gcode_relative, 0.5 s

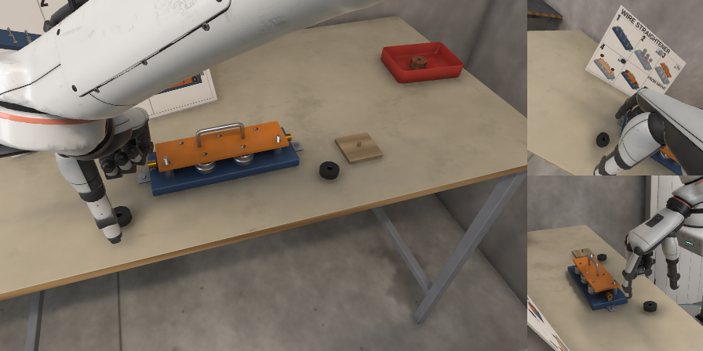R 584 434 67, 0 0 -100, 100 -10 0, 75, tips 21 -1 179, 22 128 178, 8 62 106, -14 57 94, -31 55 84. Camera 139 359 507, 65 -25 -72, -36 -93 0

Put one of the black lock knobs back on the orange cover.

G91 G1 X-0.1 Y1.3 Z-14.5 A0.0 B0.0 C0.0 S49.5
M100 (thumb) 0.2 14.3 -0.1
M100 (index) -0.1 -20.9 -0.1
